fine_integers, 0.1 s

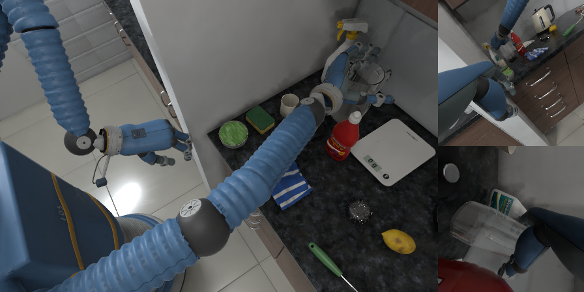R 1163 -166 158, 89 -41 -21, 42 91 0, 128, tips 26 -2 198, 37 151 200, 7 151 199, -22 153 194. L 513 22 33, 27 -5 -96, -94 17 -28, 34, tips 26 -45 198, 42 -105 200, 11 -104 199, -19 -64 106. Camera 488 -458 865, 17 46 -87, 85 -52 -10
116338,-16645,15822,3826,17520,-3092,12752,2642,-211,19828,3679,15135,19983,692,15126,19947,-2174,15262,19354,51273,2223,3257,-18852,22596,-3203,3379,2639,-4486,19776,4190,-10461,19984,1115,-10449,19945,-1855,-6430,10609

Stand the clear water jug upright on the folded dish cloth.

115099,-16388,15851,3903,17520,-3152,12786,2666,-226,19813,3674,15128,19998,690,15189,19945,-2182,15220,19361,51276,2211,3249,-18851,22591,-3189,3374,2619,-4410,19789,4189,-10462,19987,1116,-10450,19950,-1851,-6481,10593
